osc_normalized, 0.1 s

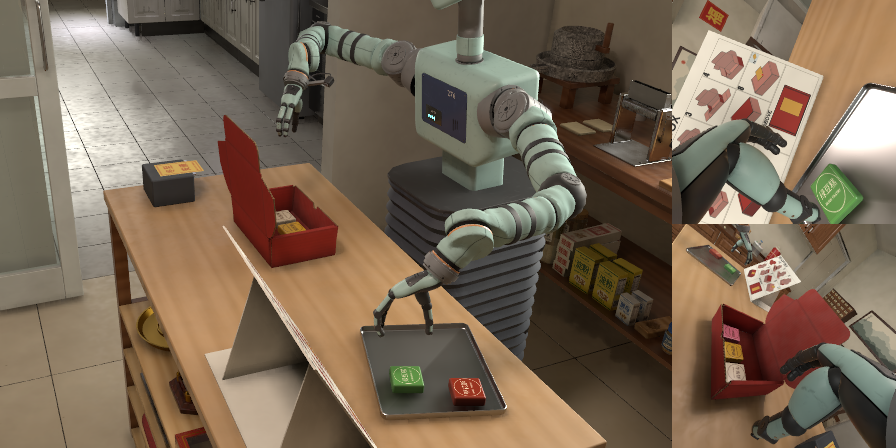R 428 -198 198, 13 12 -98, 73 66 18, 61, tips 13 3 105, 17 76 106, 3 77 105. L 569 558 109, 10 19 -98, -90 43 -1, 72, tips 13 3 105, 18 -82 106, 3 -81 106. Base. Camera 1242 1450 877, -45 -77 -46, -87 48 5

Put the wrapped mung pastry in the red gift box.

[0.000, 0.000, 0.000, 0.000, 0.000, 0.000, -0.52, 0.000, 0.000, 0.000, 0.000, 0.000, 0.000, 0.000, 0.000, 0.000, 0.000, 0.029, -0.112, 0.000, 0.000, 0.000, -0.79, 0.000, 0.000, 0.000, 0.000, 0.000, 0.000, 0.000, 0.000, 0.000, 0.000, 0.000, 0.000]
